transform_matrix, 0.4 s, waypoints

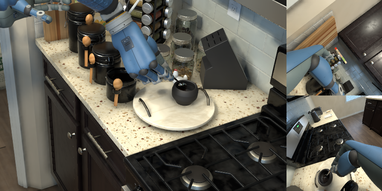R 909 -156 1085, 70 -2 -72, -35 -88 -32, 0, tips 27 63 198, 30 85 200, 11 72 101, -19 69 90. L 702 307 1175, 74 -68 -2, -68 -73 -9, 154, tips 26 17 196, 37 -167 199, 7 -168 200, -22 -169 194. Camera 128 -1282 1891, 44 71 -55, 87 -50 5
right matrix: 0.622 -0.354 0.698 0.909 -0.475 -0.880 -0.022 -0.156 0.622 -0.318 -0.716 1.085; gripper: 0.000; thumb: 0.027 0.063 0.198; index: 0.030 0.085 0.200; middle: 0.011 0.072 0.101; ring: -0.019 0.069 0.090
left matrix: -0.048 -0.676 0.736 0.702 -0.076 -0.732 -0.677 0.307 0.996 -0.088 -0.016 1.175; gripper: 0.154; thumb: 0.026 0.017 0.196; index: 0.037 -0.167 0.199; middle: 0.007 -0.168 0.200; ring: -0.022 -0.169 0.194

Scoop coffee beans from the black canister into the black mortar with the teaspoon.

right matrix: 0.646 -0.323 0.692 0.911 -0.419 -0.908 -0.033 -0.156 0.639 -0.268 -0.721 1.087; thumb: 0.031 0.082 0.191; index: 0.033 0.066 0.193
left matrix: -0.050 -0.676 0.735 0.702 -0.076 -0.732 -0.678 0.307 0.996 -0.090 -0.015 1.175
